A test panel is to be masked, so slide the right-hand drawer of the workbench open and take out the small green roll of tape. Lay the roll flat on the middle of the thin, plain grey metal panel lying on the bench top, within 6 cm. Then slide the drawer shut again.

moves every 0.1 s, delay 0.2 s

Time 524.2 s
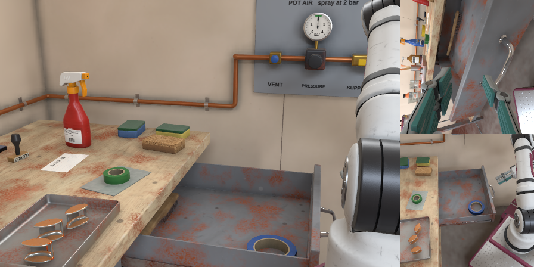C518 R593610480411543514545589512048e596517457

R507530499494509509497
R504527499495508507500
R502522500496507505500e510526503
R501516500497505504500
R501510500498503503500
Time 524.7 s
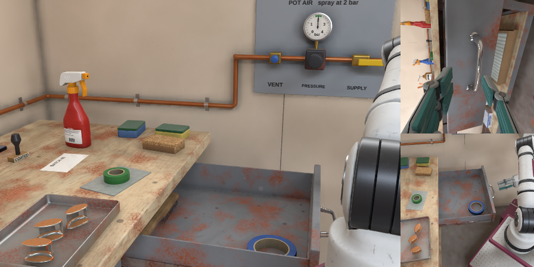C518 R596625480408531525531595495045e607534459

R501504500
R500501500
hold
hold
hold
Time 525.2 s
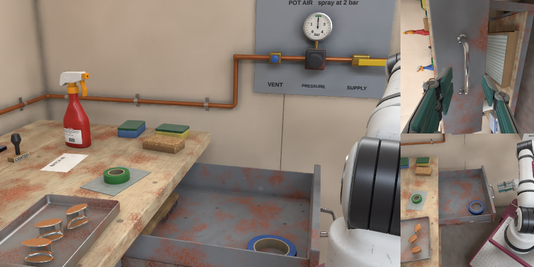C518 R596630480408528528527596492045e608538459

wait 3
R499500499
hold
R500499500
hold
R499499500
R496500501
R492501502500500500497
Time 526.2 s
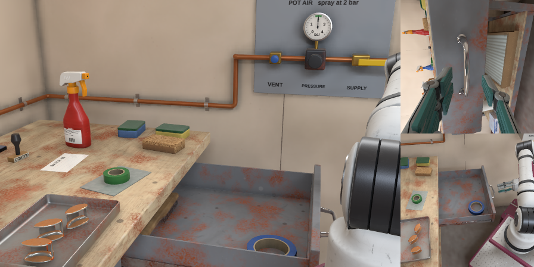C518 R596630480408528528527596492045e608538459

R486503504
R482504506
R481504506
R482504505500500500497
R486503504
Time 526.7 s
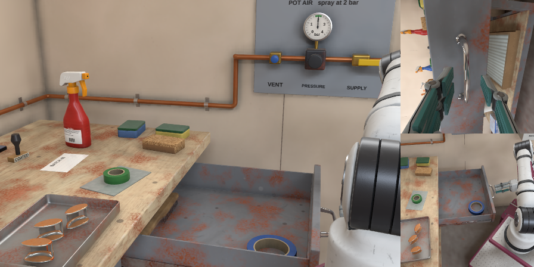C518 R589632482408528528527596492042e604538461

R492501503
R497500501
hold
R500499499500500500461
hold
